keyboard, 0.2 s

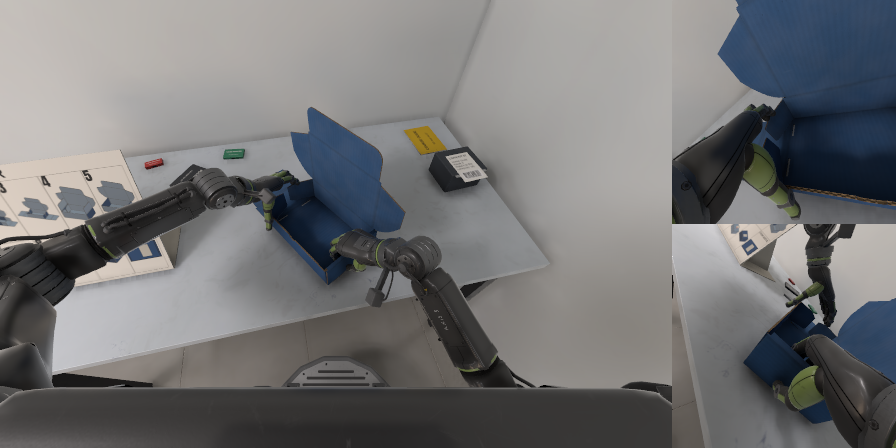R 23 584 289, -17 98 12, -78 -21 58, 23, tips 17 34 121, 19 73 126, 4 71 125, -12 68 122, -28 70 109. L -140 555 440, 24 97 0, -34 9 -94, 96, tips 3 21 117, 22 -130 107, 5 -130 108, -12 -131 104, -30 -124 85. Base. Head 0 55. Camera 1418, 0 82 57, 100 0 0

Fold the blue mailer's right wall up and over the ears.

R> x15 L> thumb -8 -18 3
